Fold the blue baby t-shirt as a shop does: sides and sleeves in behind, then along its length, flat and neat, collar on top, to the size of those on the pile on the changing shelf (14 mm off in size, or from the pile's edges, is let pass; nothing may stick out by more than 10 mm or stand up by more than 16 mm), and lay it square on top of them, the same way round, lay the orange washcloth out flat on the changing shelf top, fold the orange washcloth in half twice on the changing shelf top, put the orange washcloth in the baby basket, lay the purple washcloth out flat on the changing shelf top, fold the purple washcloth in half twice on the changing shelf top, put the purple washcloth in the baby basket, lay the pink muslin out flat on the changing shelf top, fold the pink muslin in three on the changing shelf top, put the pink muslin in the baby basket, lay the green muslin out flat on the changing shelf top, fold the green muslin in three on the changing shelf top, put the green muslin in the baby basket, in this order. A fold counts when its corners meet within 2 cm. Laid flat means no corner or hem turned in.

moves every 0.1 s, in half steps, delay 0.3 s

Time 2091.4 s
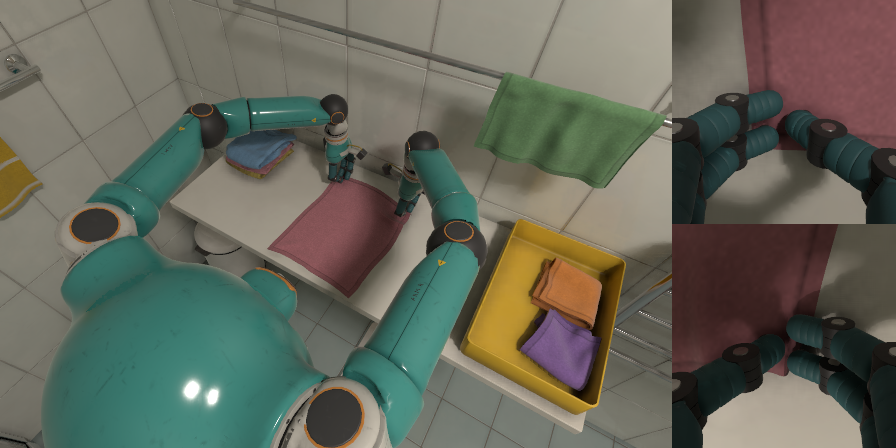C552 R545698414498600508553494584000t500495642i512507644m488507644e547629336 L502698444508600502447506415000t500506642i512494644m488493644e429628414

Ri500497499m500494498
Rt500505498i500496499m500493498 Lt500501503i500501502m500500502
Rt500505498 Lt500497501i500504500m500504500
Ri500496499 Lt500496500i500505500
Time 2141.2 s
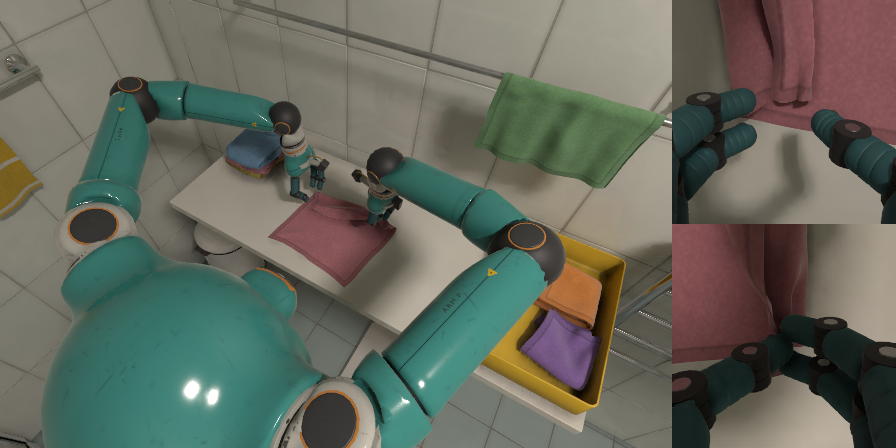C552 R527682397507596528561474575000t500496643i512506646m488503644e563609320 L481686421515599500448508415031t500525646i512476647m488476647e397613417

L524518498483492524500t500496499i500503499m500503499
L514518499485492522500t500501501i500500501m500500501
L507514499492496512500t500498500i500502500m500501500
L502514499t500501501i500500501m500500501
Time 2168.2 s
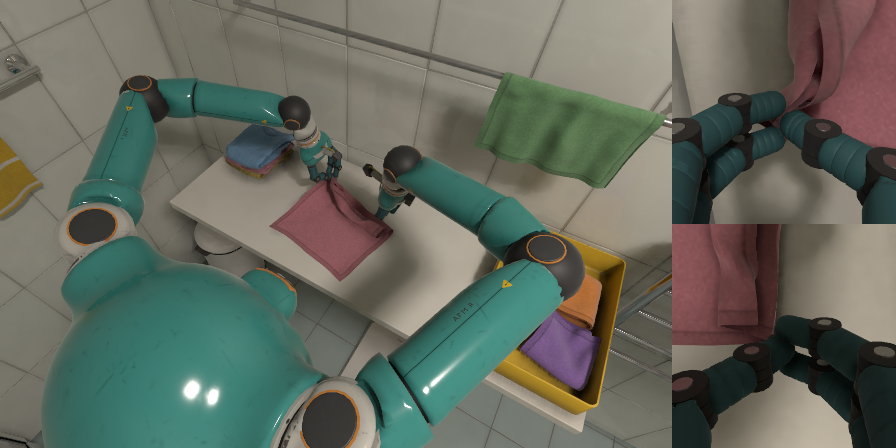C552 R531678398501594533561474575000t500497643i512503645m488503645e567609315 L495682432527595513438527426000t500506643i512493645m488494644e406614418

R500502487490500500500t500492502i500507501m500507501 L526542526489500509500
R501502489490500500500t500492501i500508501m500508501 L522540524491500507500
R501504489490502500500 L518532519489500506500
R501502492493500501500t500495500i500505500m500505500 L510518513492500503500t500497499i500504499m500502499
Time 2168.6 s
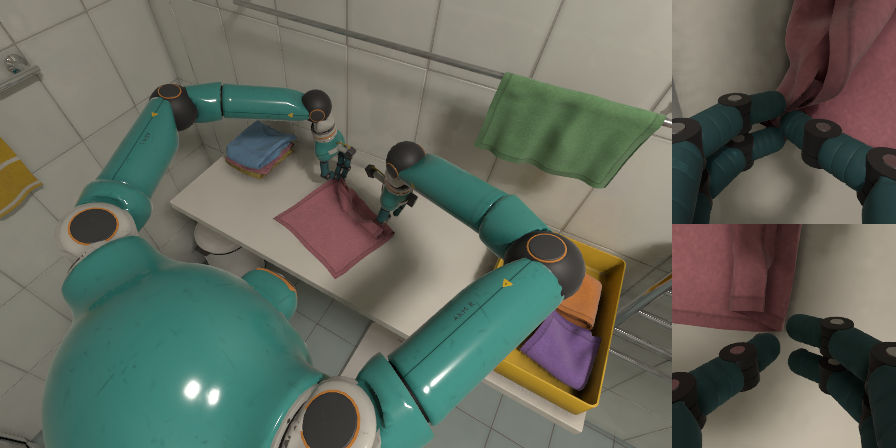C552 R532678395500597526562479576007t500487645i512511646m488512646e566608316 L500688437520598504436516425000t500506643i512493645m488494644e415618417

R499502493496500501500t500496500i500504500m500504500 L504508505t500504501i500497501m500496501
R499502496496500501500 L501502502t500511502i500491501m500490502
R500502497496500501500t500498500i500503500m500503500 Lt500510502i500492501m500492502
R502502496496500501500 Lt500513502i500488501m500488501
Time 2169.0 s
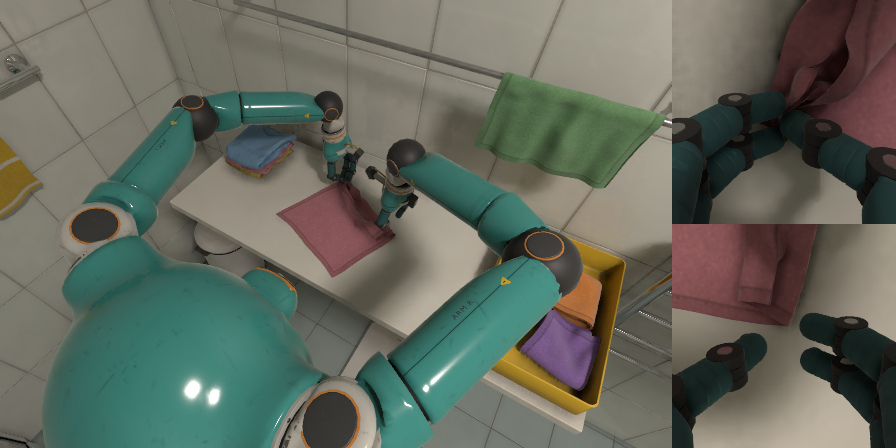C552 R532679392500598520563485576021t500480645i512518646m488518646e566608316 L503694441516599498436509424000t500507643i512493645m488493645e425624416

R501502494i500501500 L498498501
R501502492 L496480501504500499500
R503502488499500498500 L492460499508500497500t500502500
R503502485 L488446497509500495500
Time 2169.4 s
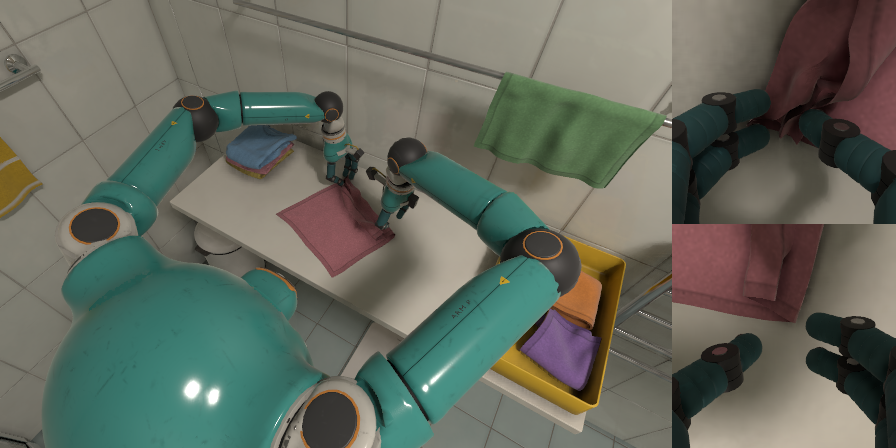C552 R532679392499599517563487577026t500478645i512521646m488521646e566609317 L503694441516599498436509424021t500520645i512482646m488482646e425624416

R500502484 L483448495506500495500
R500502484 L487464490503500498500
R500502487 L486482483503500500500
R498504488 L486490473
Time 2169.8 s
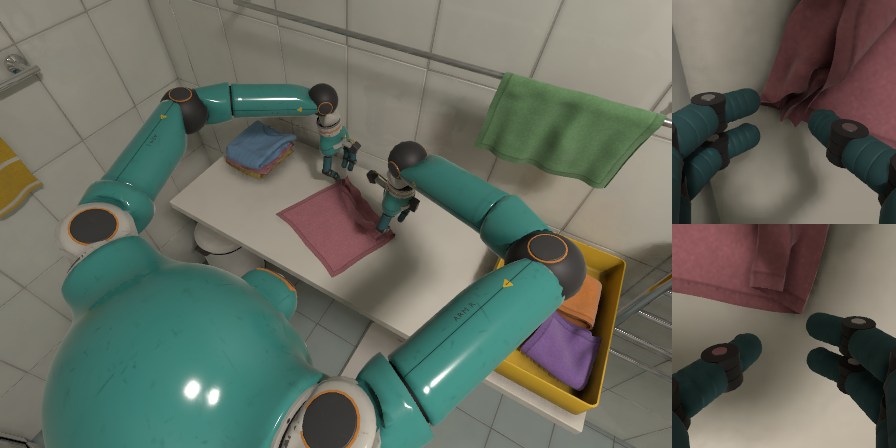C552 R532680389500599517562487577026t500478645i512521646m488521646e567608315 L501684440519598504436515425028t500523646i512478647m488478646e418618417

R498502488 L484492467501500502500
R497502487 L480494459500498503500e479480499
R496502488 L479496451500500503500t500499500i500501500
R496502488 L478496443500500503500m500501500
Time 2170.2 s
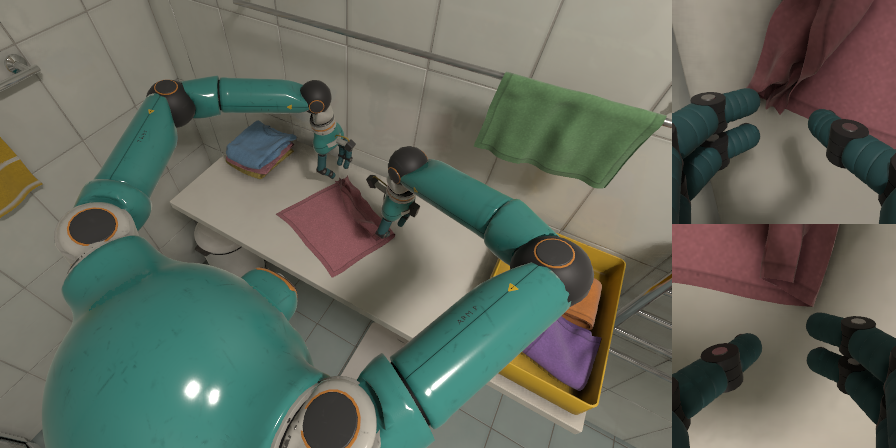C552 R532680386500599517563487577026t500478645i512521646m488521646e568608313 L498681436519598505436516425028t500523646i512478647m488478646e415616417

R494502489 L479500442
L487498464501500502500
L494500487
hold
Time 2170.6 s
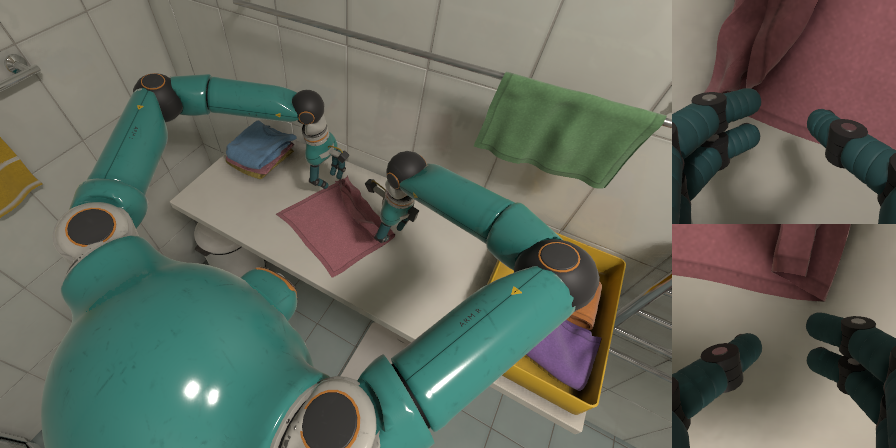C552 R531680383500599517563487577026t500478645i512521646m488521646e569608312 L493681425517598506436516425027t500522646i512479647m488478646e410612417

R500500500
B499501500
B493505500
B481512500
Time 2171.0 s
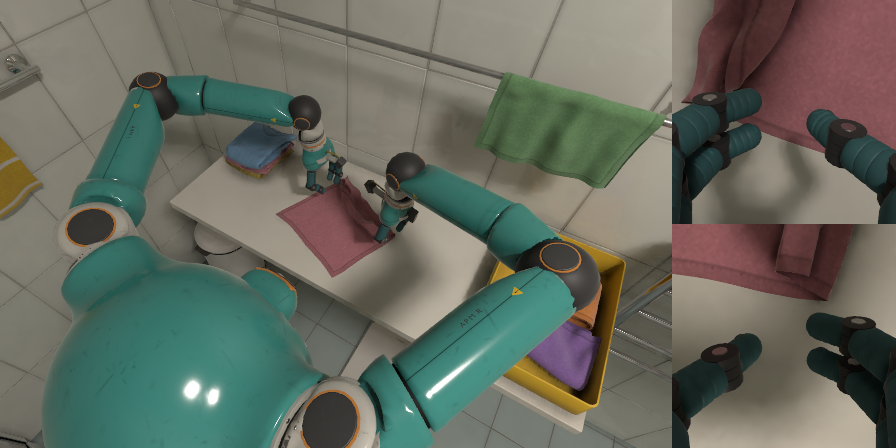C552 R531680383500599517563487577026t500478645i512521646m488521646e569608311 L492681422516598507436516425026t500522646i512479647m488479646e408611417

B469520500
B460527500
B457529500
B460527499
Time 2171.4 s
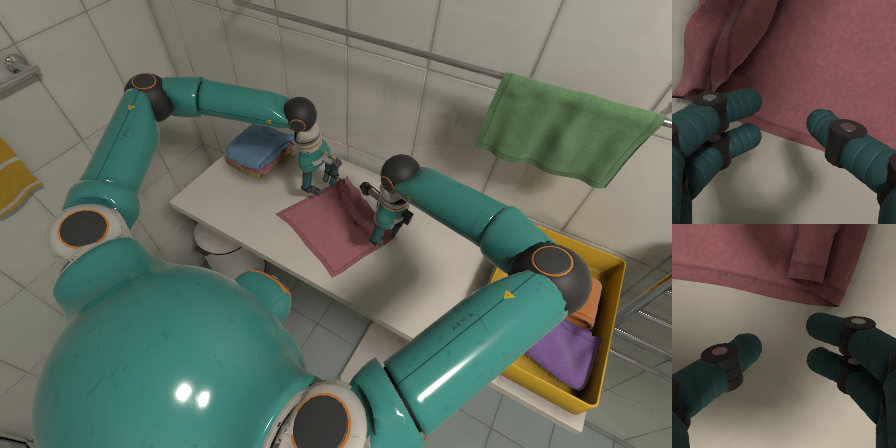C552 R524681380499599516563488577026t500478645i512521646m488521646e561608308 L485681419516599506436515425026t500522646i512479647m488479646e400611414

B468522499
B479514500
hold
hold
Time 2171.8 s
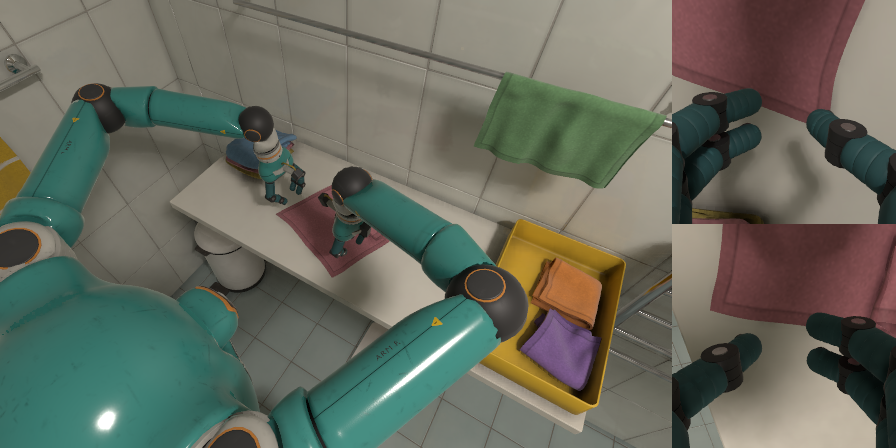C552 R505680373500599517563487577026t500478645i512521646m488521646e546608302 L466680412517598507436516425026t500522646i512479647m488479646e385611408

hold
hold
hold
hold
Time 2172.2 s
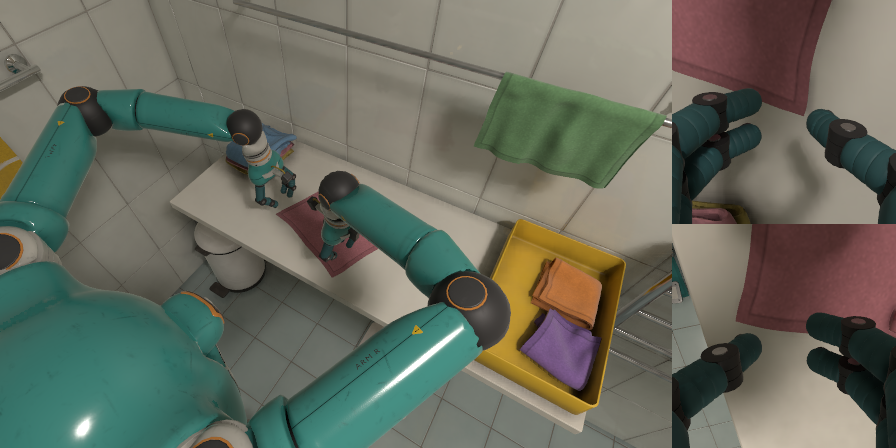C552 R502681372500599517563487577026t500478645i512521646m488521646e540608300 L464681411516598506436515425026t500522646i512479647m488479646e379611406

hold
hold
hold
hold
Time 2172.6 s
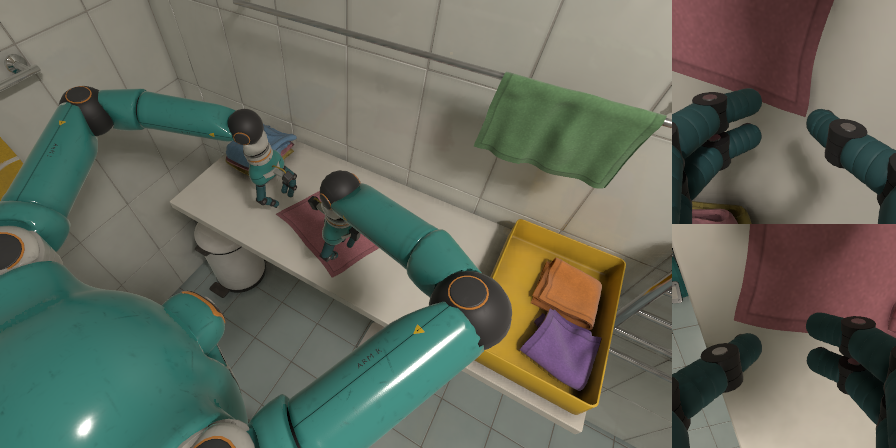C552 R502680372500599517563487577026t500478645i512521646m488521646e540608300 L463681411516598507436516425026t500522646i512479647m488479646e379611406

R485522497504510492500t500498500i500502500m500502500 L496522498508506497500t500502500i500498500m500498500
R469544494506518482500t500496500i500504500m500504500 L495542497515514493500t500504500i500496500m500496500
R462550494507522479500 L491550495517516492500
R469542497507522479500t500496500i500504500m500504500 L493540495517516492500t500503500i500496500m500496500
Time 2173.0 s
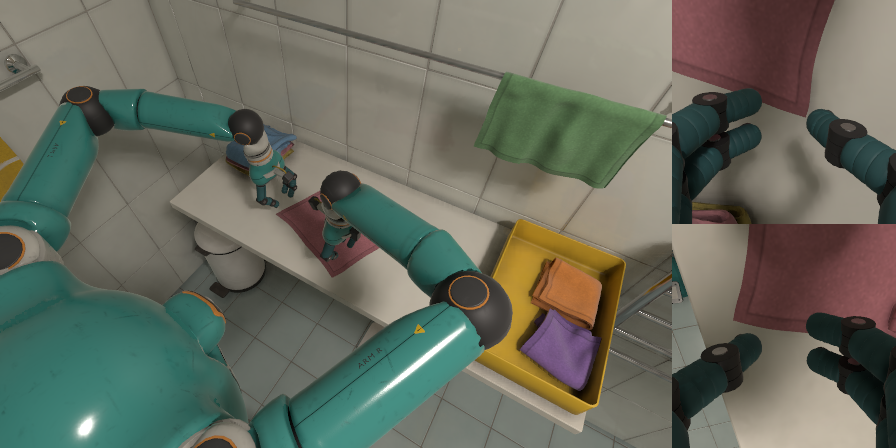C552 R502681372501599517563486576026t500478645i512521646m488521646e540608300 L463681411517598507436516425026t500522646i512479647m488479646e379611406

R478534497508522478500t500497500i500503500 L496534495518516493500t500503500i500497500m500497500
R485526497506520482500 L498526497516516495500t500502500
R492516499498514497500 L500516500502510503500t500501500
R500510503487506513500t500501500i500499500m500499500 L501512502490504516500i500501500m500501500
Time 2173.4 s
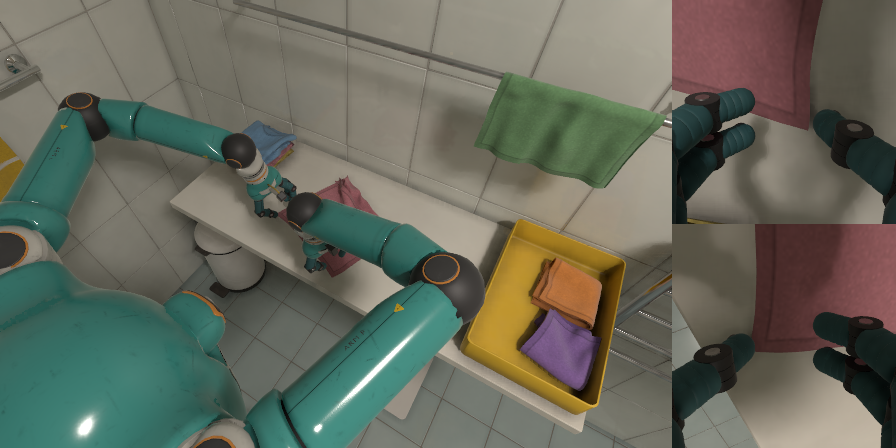C552 R495691371521595521572470563036t500473645i512526647m488526647e533610310 L462691410524595518428530438036t500527646i512474647m488474646e375616407

R504508502483500521500t500501500i500499500 L504508502483500521500t500499500i500501500m500501500
R505506503483498524500 L504506502482500522500
R502506503483500524500 L502504503482500522500
R502504503483500521500t500501500 L502504503483500521500t500499500i500501500
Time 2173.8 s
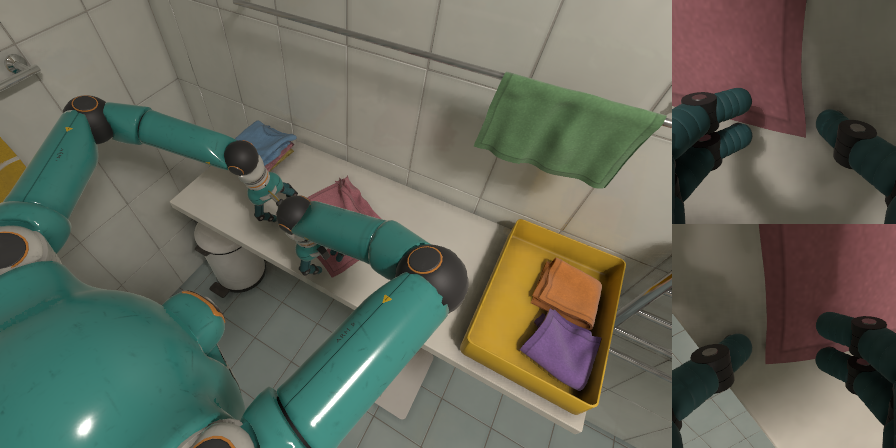C552 R494694371520597515577475559037t500473645i512526647m488526647e531612313 L462694410519597515423525441037t500528646i512474647m488474646e377617407

R504504502483500521500 L502506503483500521500m500501500
R504504505483500521500 L504506502483500521500
R505506503485500520500 L504504502485500520500
R502506503487500518500 L504504502487500518500i500499500m500499500
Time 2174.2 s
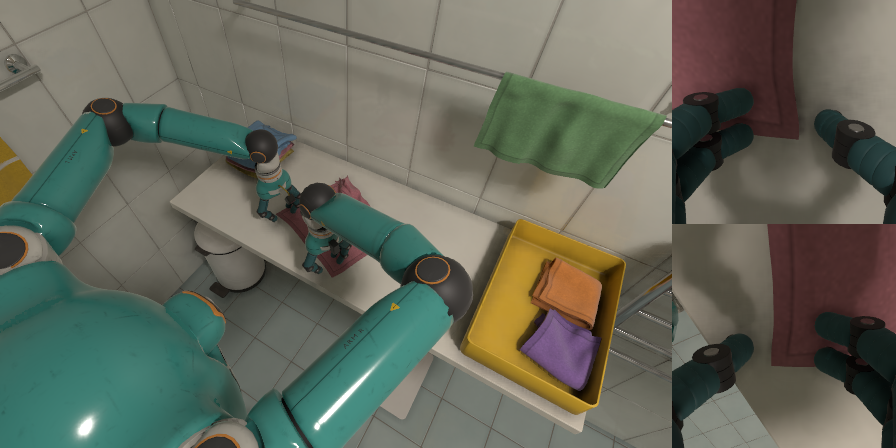C552 R494695371501600501579498561035t500474645i512526647m488526647e533617311 L462695410502600501421502439035t500527646i512475647m488474646e388619406

R501506502485500517500t500499500 L501504502488500517500t500501500m500499500
R501504502487498516500 L501504502488500514500
R501502502493500511500
L500502500
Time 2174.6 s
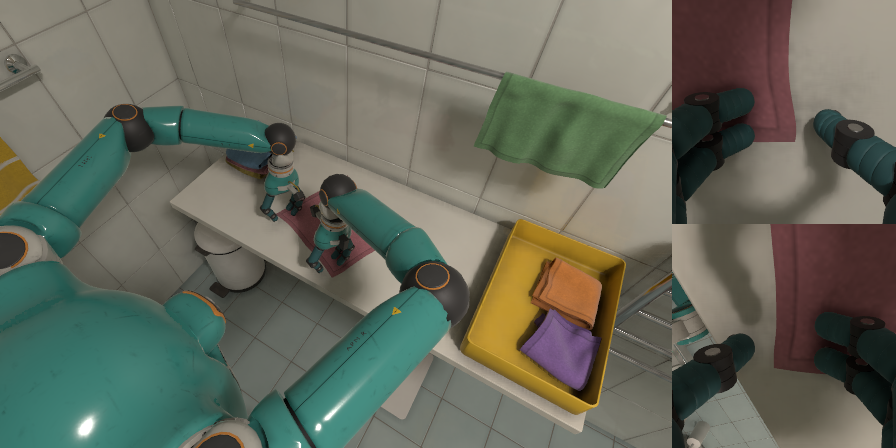C552 R495696371487599490578516560035t500474645i512526647m488526647e532622312 L462696410488599490422484439035t500526646i512474647m488474646e397621404

R500500500500500500500
hold
hold
hold
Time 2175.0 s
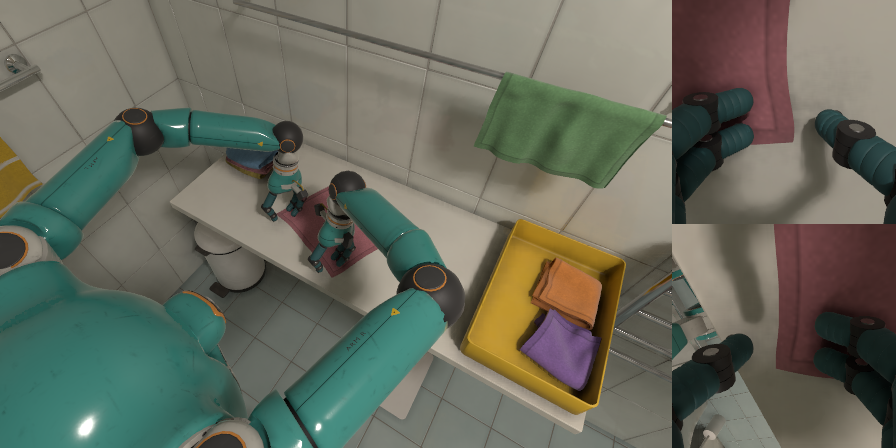C552 R495697371482598487577522560035t500473645i512526647m488525646e532623312 L462696410485598487423480440036t500527646i512474647m488474646e400622403

R499500493500496500500 L495502491500496503500
R499500486500494500500 L489502480500492503500
R499502483500492500500 L487502474500492500500
R500500484500492500500 L487502474500492500500
R499500486500492500500 L487502474500492500500m500500501
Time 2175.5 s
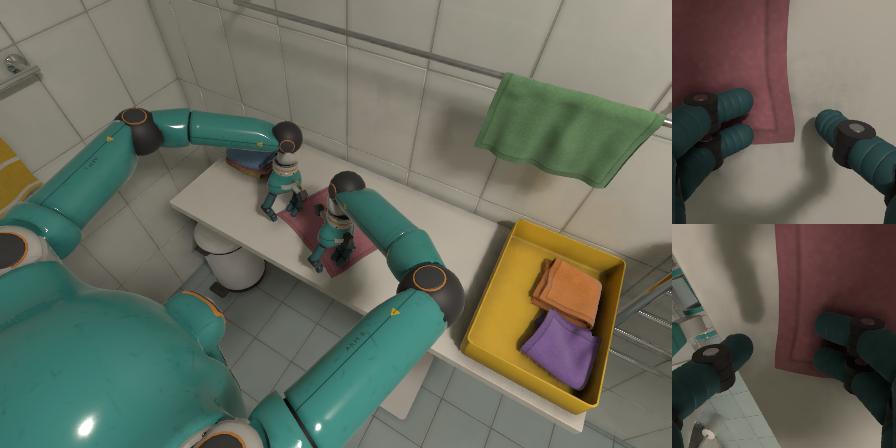C552 R495697371483598487576522561035t500473645i512526647m488525646e532623312 L462696410484598487423480439036t500527646i512474646m488474646e399622403

R498500484500492500500 L489502473498492501500e487490503
R498500484500492500500 L489502473498492501500
R499500483500494500500 L487502474500492500500
R500500484500494500500 L487502474500494500500
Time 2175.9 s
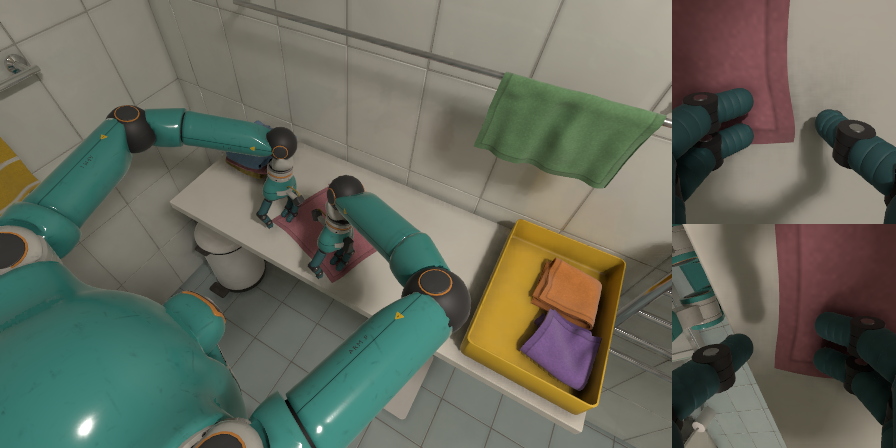C552 R494697368484598486573522565035t500473645i512526647m488525646e534623310 L459696405485598487427480434036t500527646i512474646m488474646e395621405

R499500486500492500500 L489502473497494500500
R499500486500492500500m500501500e502492496 L490502475497492500500
R498500484500492500500 L490502475500492500500m500499500
R499500486500492500500m500501501 L489502473500492500500
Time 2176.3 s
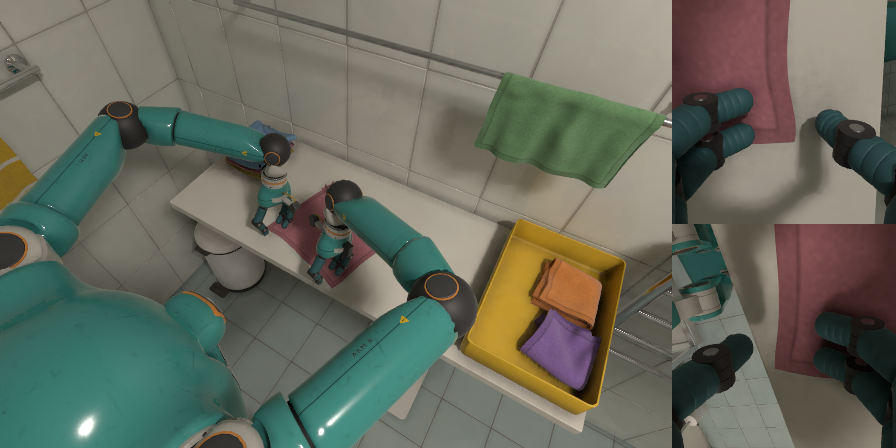C552 R494697364485598485568522570035t500473645i512526647m488525646e536622308 L457696398486598486431480430036t500527646i512474646m488475647e392619405

R498502484498492501500 L489502473498492501500m500499500
R499500486500492500500 L487502474498492501500
R498502484500492500500 L490502475498492501500
R498502484500492500500 L490502475500492500500
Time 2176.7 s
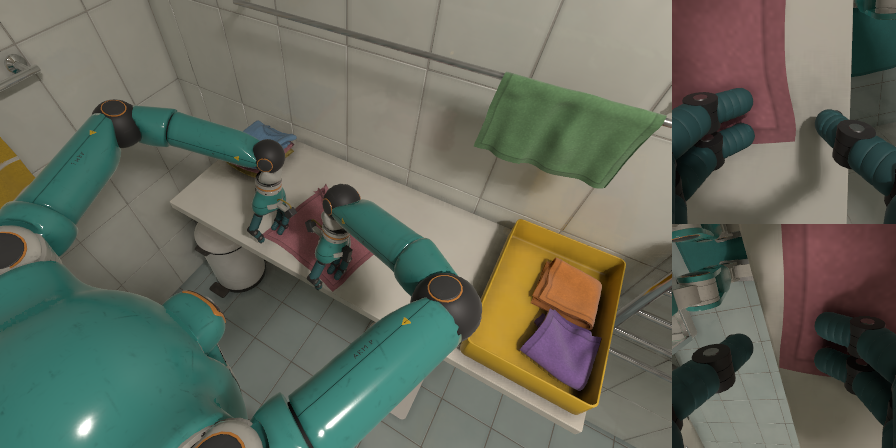C552 R494697360486598484564522574036t500473645i512526647m488526647e537621307 L454696393487598485435480426036t500527646i512474647m488475647e389618406

R498502484498492501500m500500499 L489502473500492500500
R499502486498494501500 L489502473498492501500m500499500
R497502487500494500500 L489502473498492501500
R496500485500492500500 L490502475497492500500
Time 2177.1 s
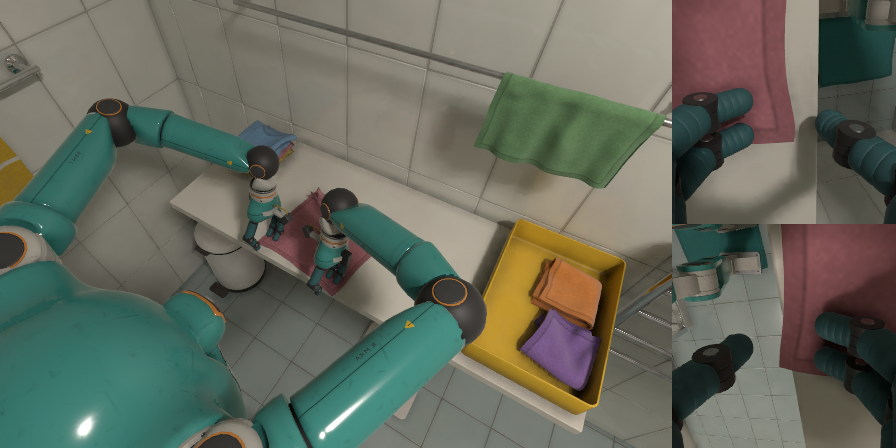C552 R493697358487598483560521577036t500473645i512526647m488526647e538621306 L452696388488598485439480423036t500527646i512474647m488474647e388618406

R496500485500492500500m500500501 L490502475499492498500
R499500486500492500500 L490502472500492500500
R500500487500492500500 L490502475498494501500m500499501
R499500493 L493502485498496501500
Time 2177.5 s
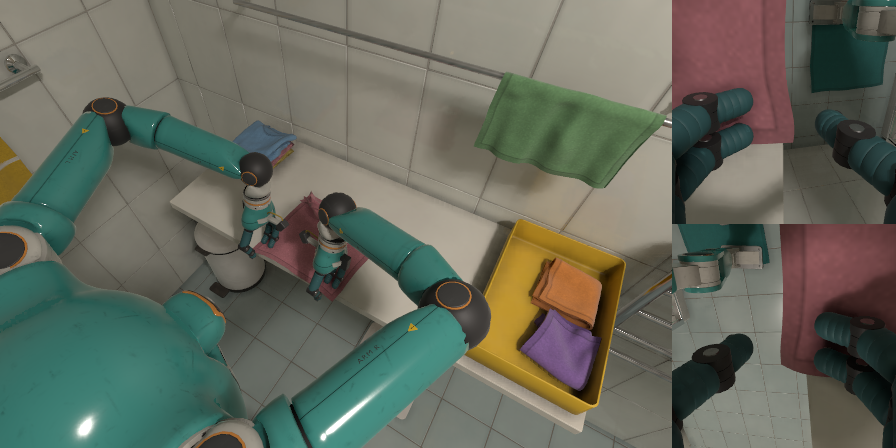C552 R492697354487598482556522580035t500473645i512526646m488525646e538621304 L450696383489598483444480420036t500527646i512474646m488474646e386618406

L498502494
hold
hold
Rm500501500
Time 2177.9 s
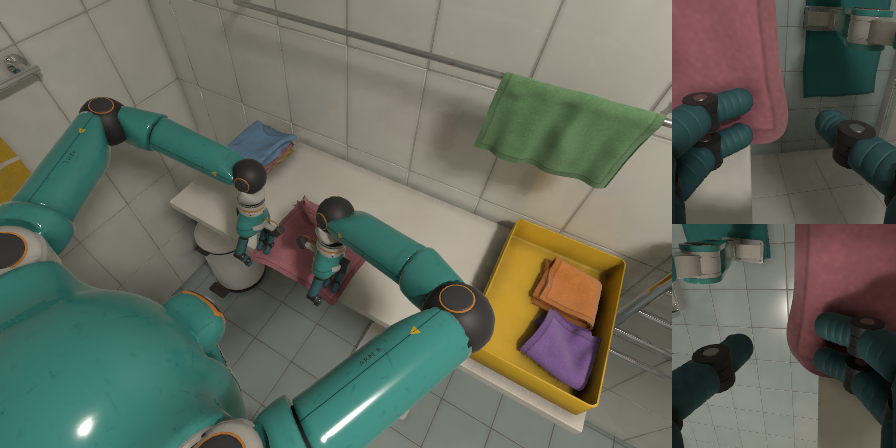C552 R492697352488598482552522583035t500473645i512526646m488525647e539620303 L448696378489598483448480417036t500527646i512474647m488474647e384617406

R499502498 L500502500500500500500
R499504498509500493500 L499504498509500495500i500501501
R499506496520500487500m500502500 L498506497518500488500i500500501e493484501
R498506494526500484500 L498508494526502484500
R498508494526500484500i500501500 L498508494526502484500i500499500
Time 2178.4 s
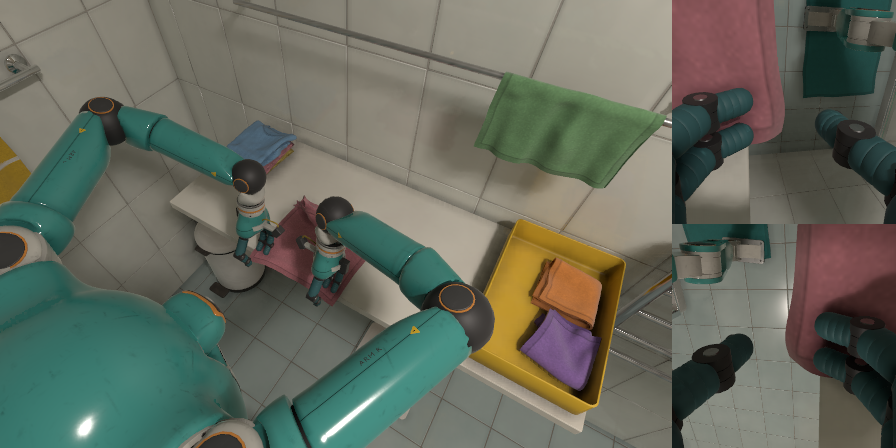C552 R492697352490598484552519583035t500473645i512525646m488525646e539620303 L448697378491598485448483416036t500527646i512474647m488474647e384617406

R498508494526500484500e503484490 L498510497526500484500
R496508495526500484500 L499510498525500483500i500498500m500498500
R499510496526500484500m500502501 L500508497526500484500
R499510496526500484500 L499508496526500484500
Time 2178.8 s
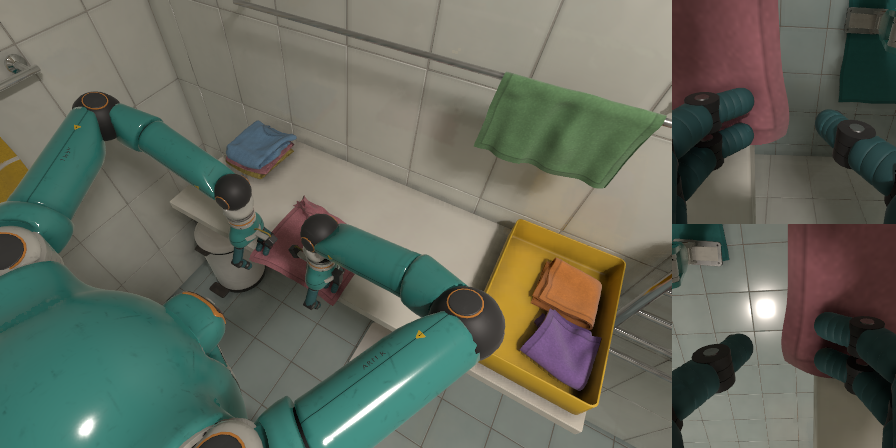C552 R492698351502600504553496585036t500473645i512526646m488526646e541617300 L447698377502600504447505415036t500527646i512475647m488475647e383614406

R499510496524500486500 L500508497524500486500
R499510498522502485500 L500508500522500485500
R499510498522502485500 L500508500522500485500
R500512500522500485500 L499510498523500487500m500501500
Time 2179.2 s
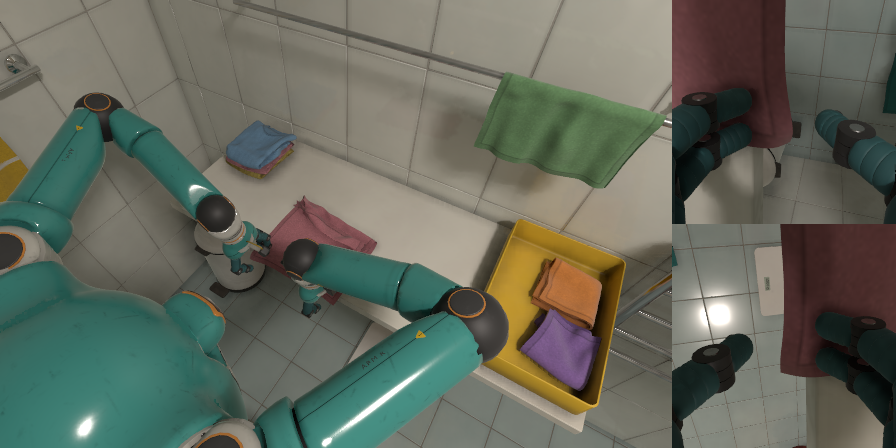C552 R492699351513597521551476582036t500473645i512526646m488527647e541617299 L447699377513597521448524418037t500527646i512473647m488473647e383615406

R502512499523500487500m500499500 L499510498523500487500i500501500
R502512499523500487500m500499500 L500508500523500487500
R502510499522500485500 L500508500523500487500
R500508500520500487500t500501500i500498500m500497500 L500506500523500487500t500498500i500502500m500502500
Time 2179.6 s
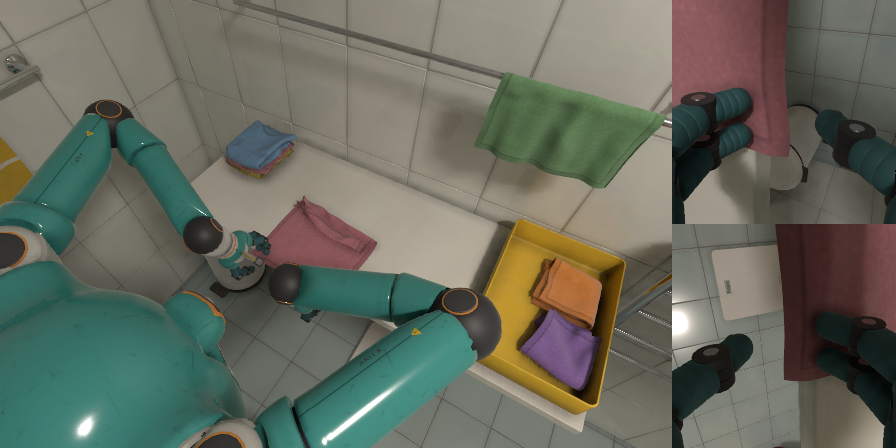C552 R492701351524589539547454575037t500473645i512526646m488527647e541621301 L448701377524589538453545424037t500527646i512473647m488473647e386621406

R501506502518500488500t500503499m500497499 L501504502520500487500t500496499i500503499m500503499
R502504503518500488500t500502500m500497500 L503502500518500488500t500497500i500503500m500503500
R502504503518500488500t500502500m500498500 L502502503518500488500t500497499i500503499m500503499
R502504503518500491500t500505499i500496499m500495499 L502502503518500491500t500498500i500502500m500502500e525520493
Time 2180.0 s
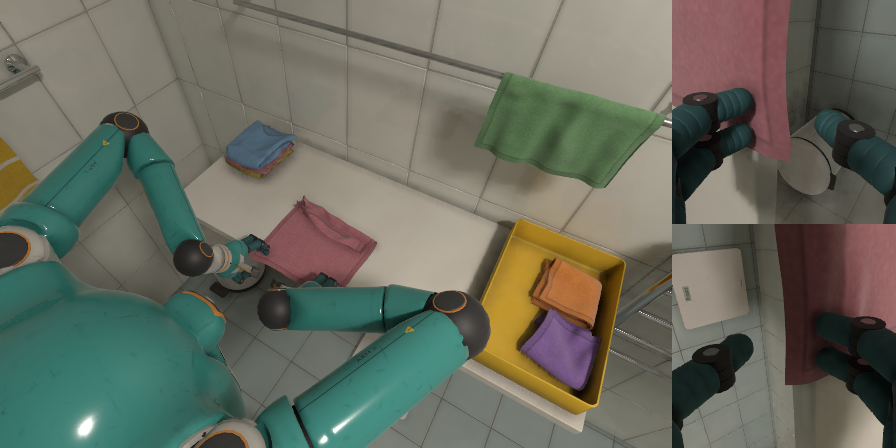C552 R492702351532579552542439567034t500474645i512525646m488526647e539627304 L448702378533579552458561433034t500526645i512475647m488475647e391627405

R502502503518500491500t500501500i500499500m500499500 L502504503518500491500m500501500e534510491
R502502503517500489500t500503500i500497500m500497500e482508522 L502502503517500489500t500495499i500504500m500503500e541500490
R502502503511500491500t500500501i500499501m500499501 L501500504512500493500t500497500m500504500e532492492
R502500506t500503501i500496501m500496501 L501500504t500496500i500504500e522486495
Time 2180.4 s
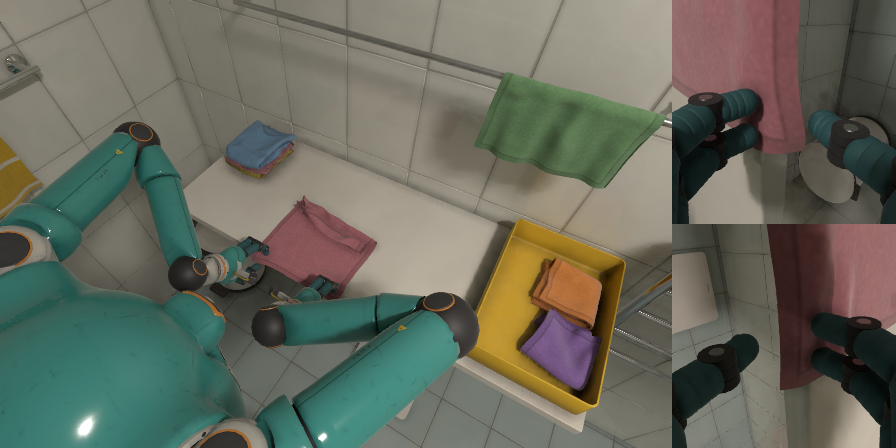C552 R492702352537570561537429559028t500477645i512523646m488523646e538631305 L448702378538570561463571441029t500523645i512477646m488477646e394631405

R501496504t500504500i500496500m500495500 L502498503t500497501i500504501m500504501e513482497
R501496502t500505500i500495500m500494500 L503496500t500497501i500504501m500504501e512482498
R501494502t500505500i500494500m500494500 L501494502t500496500i500505500m500505500e512478498
R501496502t500504500i500495500m500495500 L500494503t500498499i500502499m500502499e510480497
